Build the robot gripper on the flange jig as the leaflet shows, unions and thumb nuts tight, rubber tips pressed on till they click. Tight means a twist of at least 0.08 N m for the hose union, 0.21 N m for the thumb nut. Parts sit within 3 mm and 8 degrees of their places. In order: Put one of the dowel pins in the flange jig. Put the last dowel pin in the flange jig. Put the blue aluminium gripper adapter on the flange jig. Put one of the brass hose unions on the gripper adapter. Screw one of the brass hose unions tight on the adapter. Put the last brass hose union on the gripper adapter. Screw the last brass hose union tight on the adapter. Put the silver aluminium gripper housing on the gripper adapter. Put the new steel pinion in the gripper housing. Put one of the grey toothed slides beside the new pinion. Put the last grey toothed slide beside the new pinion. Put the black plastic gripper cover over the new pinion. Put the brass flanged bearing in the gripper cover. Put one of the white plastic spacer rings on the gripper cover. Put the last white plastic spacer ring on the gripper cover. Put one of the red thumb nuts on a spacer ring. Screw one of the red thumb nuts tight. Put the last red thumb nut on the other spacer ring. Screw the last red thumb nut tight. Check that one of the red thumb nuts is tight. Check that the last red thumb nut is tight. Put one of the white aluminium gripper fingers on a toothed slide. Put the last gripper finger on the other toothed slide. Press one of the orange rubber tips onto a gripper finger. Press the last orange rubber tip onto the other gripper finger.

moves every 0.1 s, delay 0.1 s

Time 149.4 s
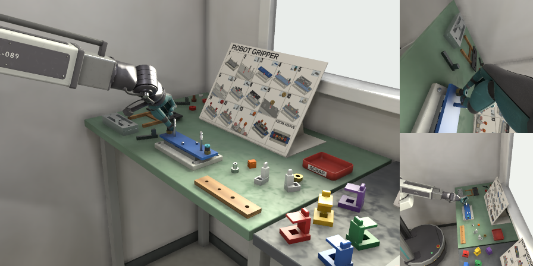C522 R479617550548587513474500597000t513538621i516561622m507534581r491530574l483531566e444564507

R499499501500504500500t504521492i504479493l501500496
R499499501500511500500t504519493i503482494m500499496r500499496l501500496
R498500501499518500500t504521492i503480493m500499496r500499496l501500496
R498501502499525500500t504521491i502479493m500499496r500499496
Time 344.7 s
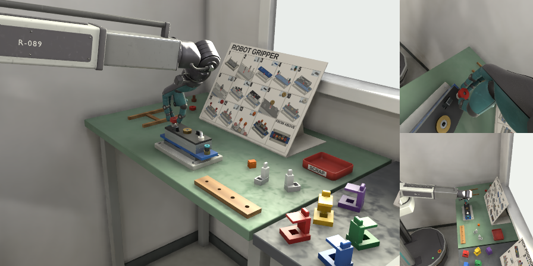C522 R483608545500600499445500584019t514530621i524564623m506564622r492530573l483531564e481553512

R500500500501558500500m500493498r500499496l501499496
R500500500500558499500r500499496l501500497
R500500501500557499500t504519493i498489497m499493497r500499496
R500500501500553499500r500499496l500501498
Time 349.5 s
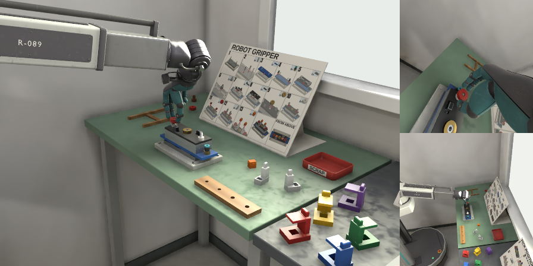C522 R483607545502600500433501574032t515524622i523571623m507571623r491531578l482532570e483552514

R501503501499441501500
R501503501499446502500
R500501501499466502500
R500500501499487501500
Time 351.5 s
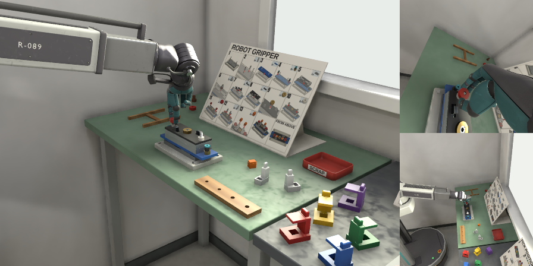C522 R483608545498600499506501600019t514530621i523565623m506563622r492529570l484530560e465553505

R499500501501553499500i499488497m499490496r500499496l500500498
R499500501501551499500t504521492i498489497r500500496
R499500501500548499500
R500500502499546499500t504519493m500492497r500500497l500501500
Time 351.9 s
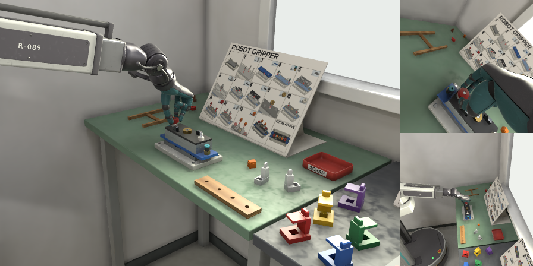C522 R483608545498600501573501569018t514531621i523565623m505563622r492528566l483530557e447552508

R500500501499547499500t504518494i499490498
R500500501499550499500t504517494m500493498r500501497
R501500501499553499500t504516495i499490498m500493498
R501500502499556499500t503515495i498491498
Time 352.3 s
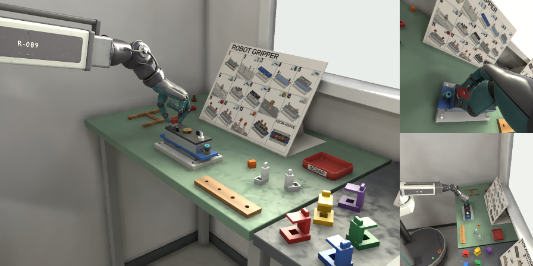C522 R483608545498600501600502503019t514530621i524565623m506563622r492529564l483531557e439552522

R502500502499557499500t503514496m500494498
R502500501498557500500t503513496i499493498m500495498
R502500501498558500500t504513496i499494498m500496498
R501500501499558500500t504512496i499495499m500497499
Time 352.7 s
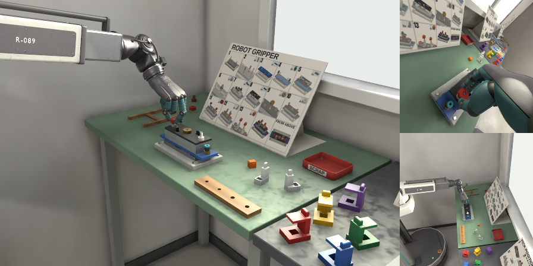C522 R483608545500600502568501427019t514529622i523564623m506563622r492529564l483531557e446553543

R501500501499558501500
R502501501499557501500t504514495i499493498m500495498
R502501500499554501500
R502500500499534501500
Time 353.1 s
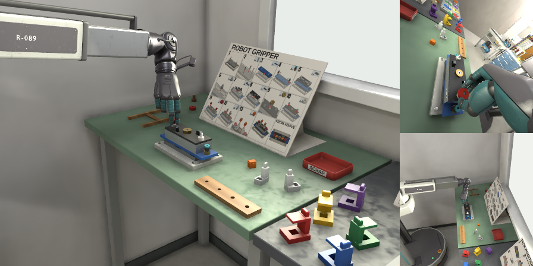C522 R483609545502600501492501400019t515529621i523565622m506563622r492529564l483531557e464554554

R502500500499513502500t503516495i499492498m500495498
Rt504519494i499490498m500493498
Rt504520493i499489498m500492497
Rt503515495i499492498m500494498
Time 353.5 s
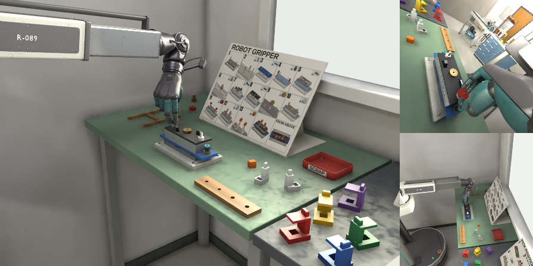C522 R483608545500600500481500402019t514530621i523564623m506563622r492529564l483531557e468554555

R502498499t501505498i499497499m500498499r500500499l501500500
R502496499500499500500t500499500i500501500m500501500r501500500l501500500
R502496499500496500500i500501500r499500500l500500501
R501497500500490500500t501500500i500501500m500501500r499500500l499500500
R501499500500472500500t501500500i500502500m500501500
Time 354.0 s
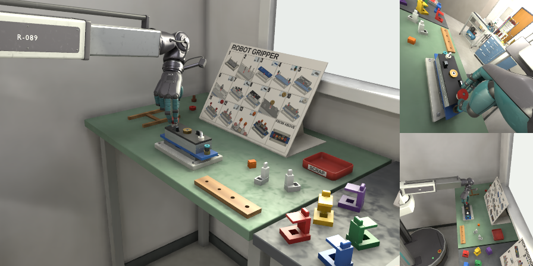C522 R483607545500600500485500401023t514527622i523566623m506565622r492529564l483531557e466553555

R501500500500453500500t500498500i500504500m500503500
R500500500500444499500i500503500m500503499l501500500
R500500500500441499500t500498499i500501500
R500500500500441499500t500499500m500502500r500500503l501500503
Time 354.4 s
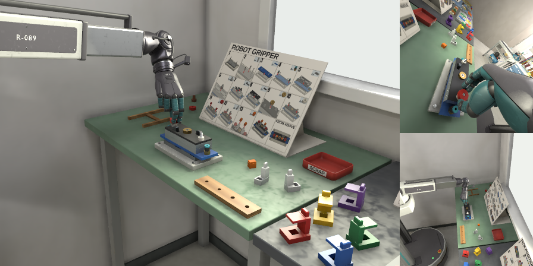C522 R484607545499600501551501414028t514525622i523569623m506568622r492529564l483531556e449552546

R500500500500441499500
R500500500501441499500i500501500m500502501r500500505l500500504
R500500500501442499500r500500505l499500506
R500500499501444499500t501499500i500502500r500500505l499501509
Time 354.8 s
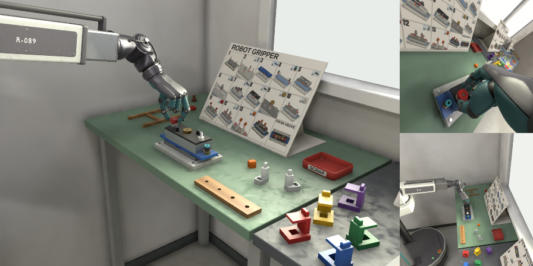C522 R483607545499600499600501493030t514525622i523570623m506570623r492529570l482531561e440552526

R500500499501447500500r500501503l500500507
R501499499502451500500r500501503l500500505
R501499500502452500500r499501503l500501504
R501500500501453500500
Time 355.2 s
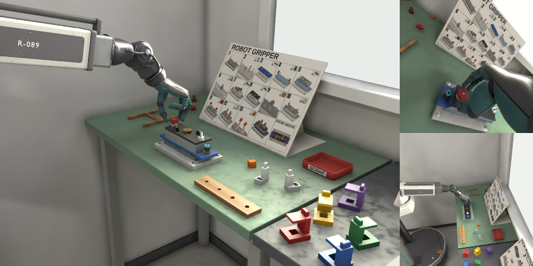C522 R483607545499600499583501556032t515524622i523571623m506570623r492530575l482531568e445551510

R502500500501450500500r500501502
R502500501502448501500m501501500
R501500501502445501500r500501501
R501500501501442501500
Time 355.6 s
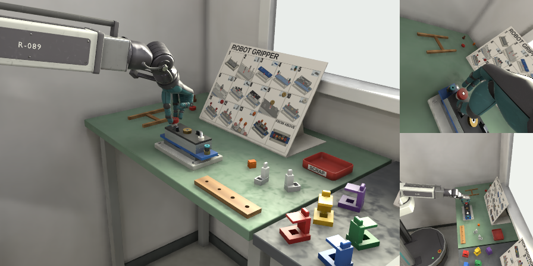C522 R483607545500600499523501597032t515524622i523571623m506571623r492531578l481532570e462552505

R501499501501442501500
R501499501500441502500
R501501500500441502500
R501502500500441501500
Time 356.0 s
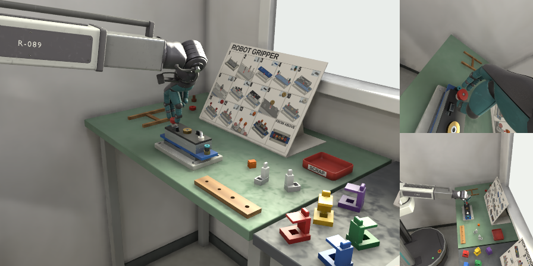C522 R483607545501600500433501574032t515524622i523571623m507571623r491531578l481532570e483553515

R501502501499441501500
R501502501499445501500
R501502502499465502500
hold
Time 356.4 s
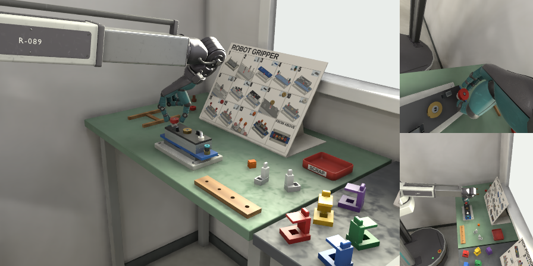C522 R483608545501600501401501514032t515524622i523571623m507571623r491531578l481532570e491554532

hold
hold
R500500500t500503500i501499500m500497500
R499500500t500505500i501497500m500495500
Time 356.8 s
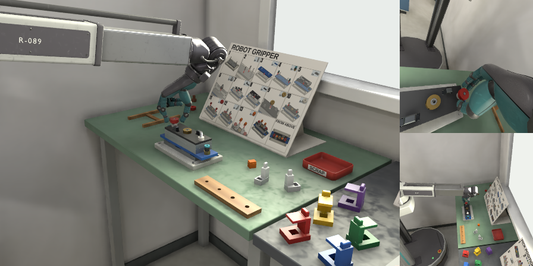C522 R483608545500600500400500509030t515525622i524570623m507570623r491531578l481532570e491554532

Ri500497500
R500500500500502500500t500504500i500497500m500495500
R500501500500508500500t500499500i500497500
R500501500500517500500i500497500
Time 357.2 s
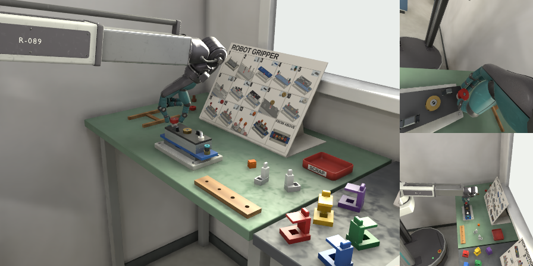C522 R483608545500600500401500514024t515527622i524567623m507565623r491531578l481532570e491554531

R500501500500534500500i500497500m499500500
R500501500500549500500t501511497m499496498r500500498
R500500500500556500500t502521493i499494498m499491496r500499496l501499497
R501499500500558500500t503528489i498490497m500486494r500499496l502499496
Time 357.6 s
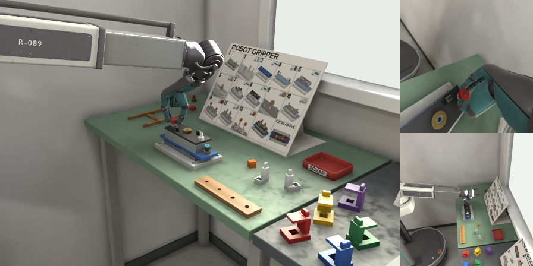C522 R483609545500600499429500570020t514529621i524564622m506564622r492531577l482532569e485554517

R501499500501558499500t504525490r500499496
R500499500501558499500t503523491r500499496l502500496
R500499500501557499500t503522492r500499496l502500496
R500500500500557499500t503521492i499492498m499487495r500499496l501499496
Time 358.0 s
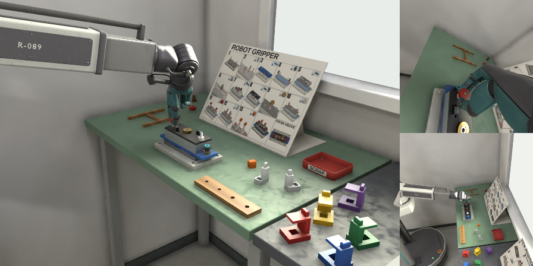C522 R483609545499600499506501600019t515530621i524564622m507564623r492530572l483531564e465553505

R500500500500554499500t502519493i499493498m499488496r500499496l501499496
R500499500500550499500t502517494m499489496r500499496l500499496
R500499501500548499500t502516495i498494499r500499496
R501500501500546499500t502515495r500500496l500501498
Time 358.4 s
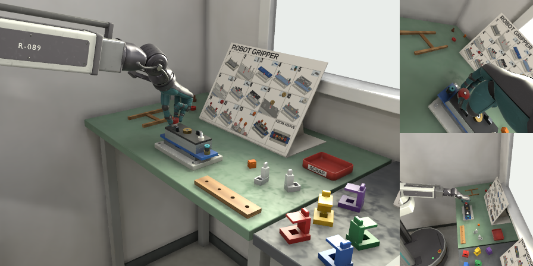C522 R483609545498600500579501562019t515530621i524564623m506565623r492528567l483530558e447553509

R501500501500546499500t502514495r500500496
R501500501499550499500m500490496l501501499
R501500501499554499500t501512496i499495498m500492497r500500497
R501500500499556499500
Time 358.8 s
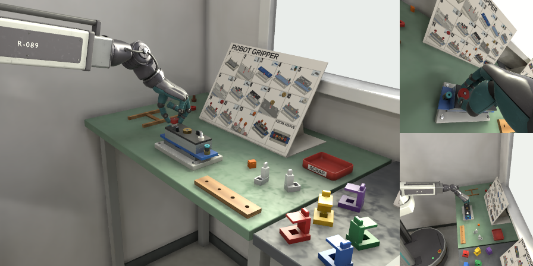C522 R483609545499600501600501502020t515530621i523564623m506564623r492529565l483531557e439553523

R501500500498557499500t501512496i499495499
R501500500498558500500t501515495i499494499m500490496
R501500500499558500500t501517494i499493498
R501500500499557500500i499493498
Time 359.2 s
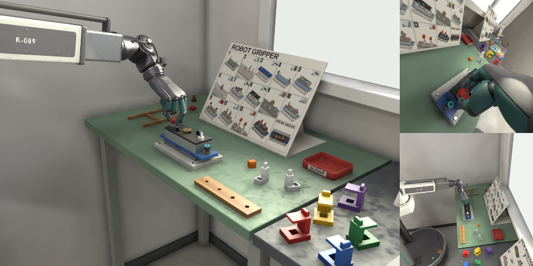C522 R483609545500600502568501427019t515530622i524564622m506564623r492529564l483531556e446554543

R501500500499558501500t501516494
R501500500499558502500t501517494m499490496
R501500500499554502500
R501499500498533501500
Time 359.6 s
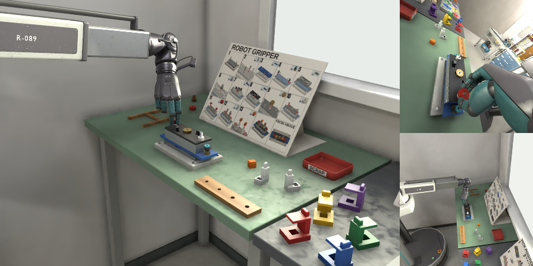C522 R483609545501600501492501400019t514530621i524564622m506564623r492529564l483531556e465554554

R501499499499513501500
R500500499
Rt503518494
R500499500t502514496i499495499m500493497
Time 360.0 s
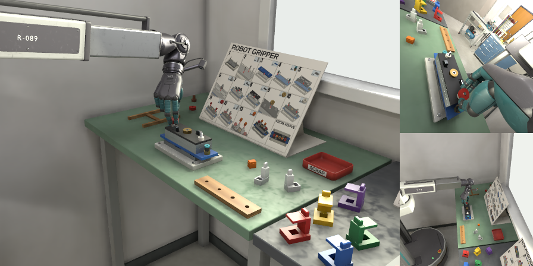C522 R483609545501600500480500402019t514530621i524564622m506563622r492529564l483531556e468554555

R500497500t501505499i500498500m500498499r500500499
R501495500500499500500t499500500i500501500m500501500r500500501
R501495500500496500500t500499500r499500500
R500497500500490500500i500501500m500501500r500500499
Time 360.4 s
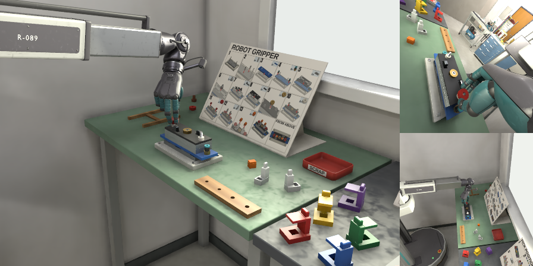C522 R483608545500600500483500401023t514528622i524565622m505566623r492529565l483531557e467553555

R500500500500471500500t500499500i500501500r500500499
R501500500500453500500t500497500i500503500m500503500
R500500500500444500500t499497499i500502500
R500500500500442499500i500501500
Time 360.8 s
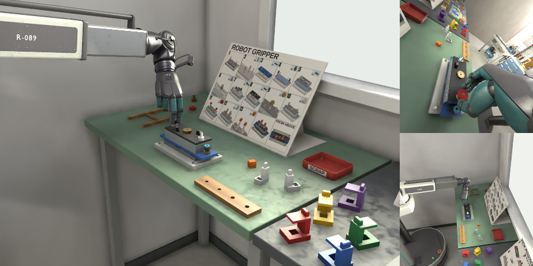C522 R483607545499600501541501409028t514525622i524568622m505568623r492529565l483531557e453553550

R500500500500441499500t500499500i500501500m500503500r500500503l499500502
R500500500500440499500i500502501r500499506l499500508
R500500500501441499500t501500501m501502500r499502509l500500506
R500500500501442499500i500502500r499502507l500501509
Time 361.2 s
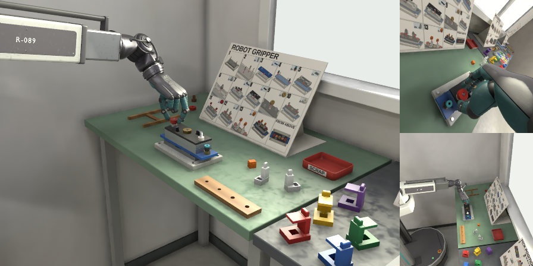C522 R483608545499600500596501472031t514524622i524569623m506571623r492528571l483531562e440552531

R501500500501444499500t501500500r499502505l500501505
R500500500501448500500r500501503l499501506
R501500499501450500500r500501502
R502500499502452500500
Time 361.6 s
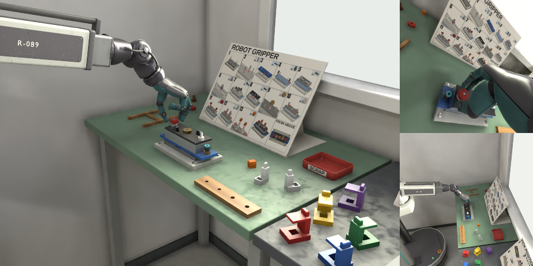C522 R483608545499600498587502549032t515524622i524571623m506571623r492531577l482532569e443551513

R502500500502453500500
R501500501502451500500
R501500501501448501500
R501500501501445501500
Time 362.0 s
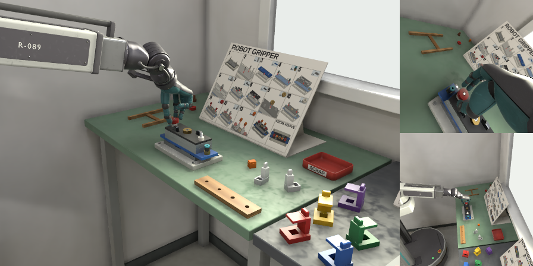C522 R483608545500600499533501594032t515524622i524571623m506571623r491531578l482532570e457552505

R501500501501442501500
R501499501501441502500
R501499500501441502500
R502501500500441502500
